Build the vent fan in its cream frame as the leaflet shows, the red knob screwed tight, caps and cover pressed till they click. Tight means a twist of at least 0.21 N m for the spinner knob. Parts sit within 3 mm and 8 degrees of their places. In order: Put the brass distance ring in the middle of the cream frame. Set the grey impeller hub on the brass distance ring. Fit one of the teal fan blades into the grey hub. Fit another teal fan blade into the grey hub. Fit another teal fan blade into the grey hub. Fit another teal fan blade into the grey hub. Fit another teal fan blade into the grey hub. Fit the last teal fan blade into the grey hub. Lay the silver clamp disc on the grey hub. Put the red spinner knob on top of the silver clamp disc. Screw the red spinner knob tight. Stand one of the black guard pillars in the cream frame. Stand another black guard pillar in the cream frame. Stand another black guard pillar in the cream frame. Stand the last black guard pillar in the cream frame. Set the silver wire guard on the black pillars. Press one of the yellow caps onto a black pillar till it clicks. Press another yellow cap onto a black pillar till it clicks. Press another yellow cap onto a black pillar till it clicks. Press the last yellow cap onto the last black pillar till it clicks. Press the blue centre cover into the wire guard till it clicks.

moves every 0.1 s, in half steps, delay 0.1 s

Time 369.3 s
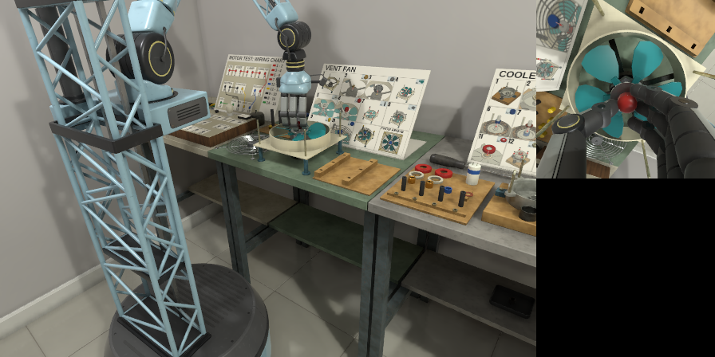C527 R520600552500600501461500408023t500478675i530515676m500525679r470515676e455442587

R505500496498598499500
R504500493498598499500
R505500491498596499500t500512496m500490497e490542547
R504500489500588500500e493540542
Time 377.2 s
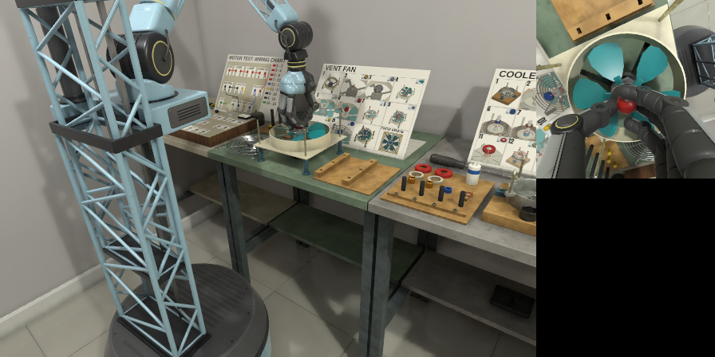C527 R521600552500600501408500462028t500476675i530498669m500528680r470509674e451453600

Rt500497499i500513503m500505499r500509501
Rt500491500i500523507m500506499r500517503
Rt500487501i500529508m500506499r500519504
Rt500488501m500503499r500514503
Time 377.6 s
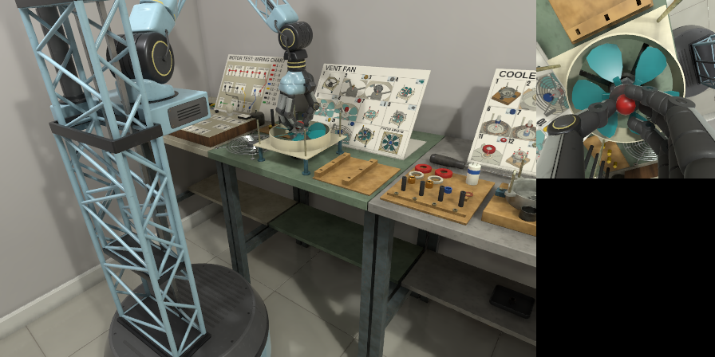C527 R521600551500600500407500463037t500472675i530511672m500533679r470518675e451453600

Rt500495500m500500499r500508501
Rt500500501i500505501m500498500
R500490500t500502500m500498500r500502500
R500478500
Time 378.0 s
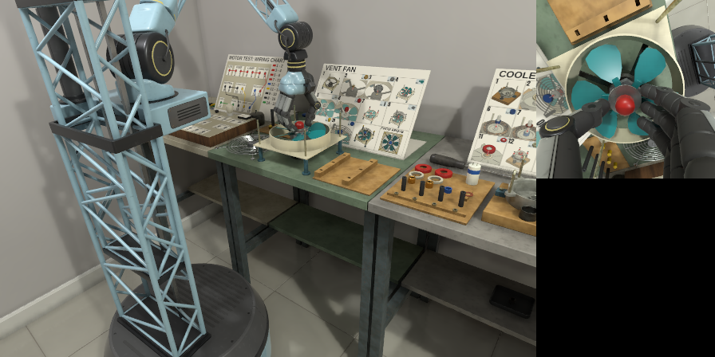C527 R521600551500600500407500463048t500463675i530531678m500535678r470532678e451453600

R500472500
R500472500t500501500
R500482500
R500492500
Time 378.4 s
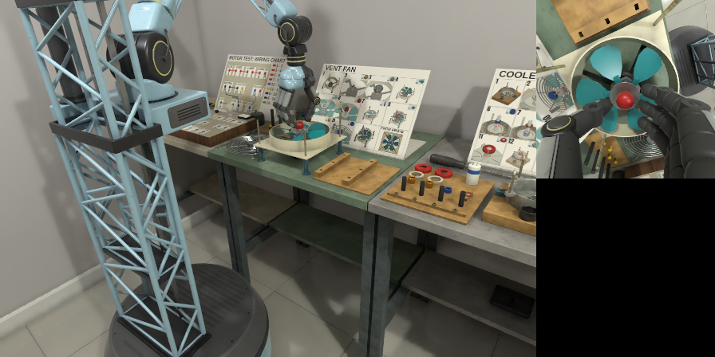C527 R521595551500600500407500463046t500464676i530532678m500534678r470532678e448450598

hold
hold
Ri500501500
Rt500494503i500510502m500505502r500510503
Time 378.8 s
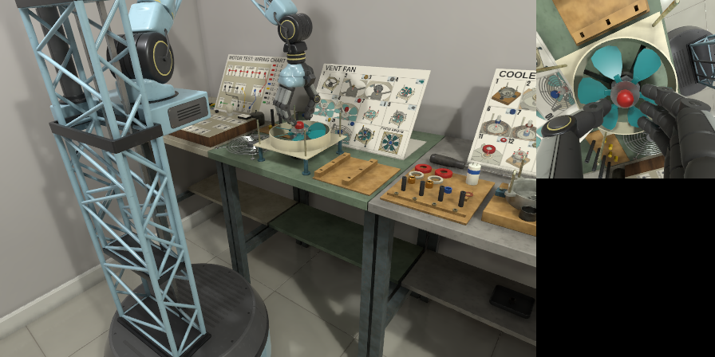C527 R521594551500600500407500463045t500465676i530532678m500534678r470532678e447449598

Rt500480506i500532505m500522505r500530504
Rt500461504i500561497m500539503r500565495
Rt500451498i500570483m500542499r500575481
Ri500549481m500535495r500549483
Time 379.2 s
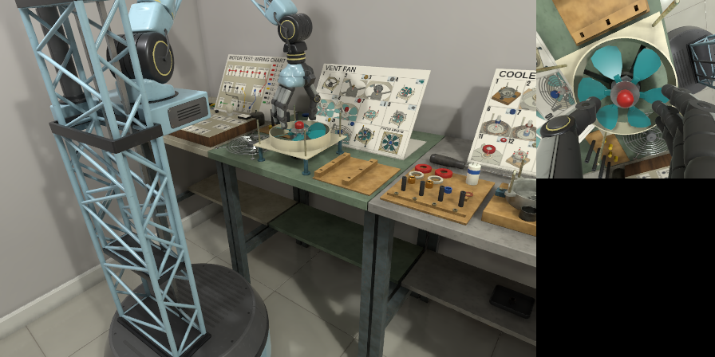C527 R521594551500600500407500463101t500438682i530580681m500563683r470581680e447449598

Rt500479495i500523487r500521488
Rt500489496i500514490r500511491
Ri500510492
Rt500497499i500508494r500508493
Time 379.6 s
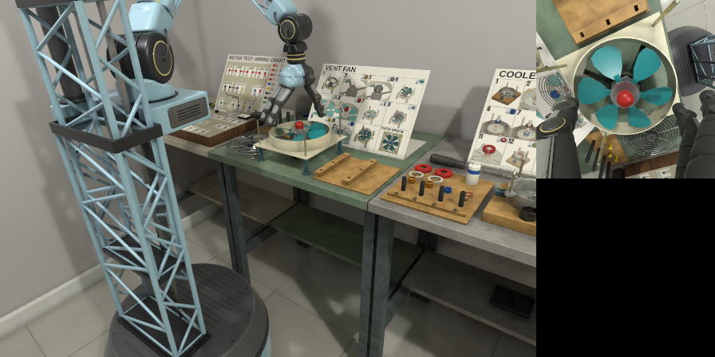C527 R521594551500600500407500463152t500409677i530618662m500590678r470619662e447449598

Ri500505496
hold
Re503500506
hold
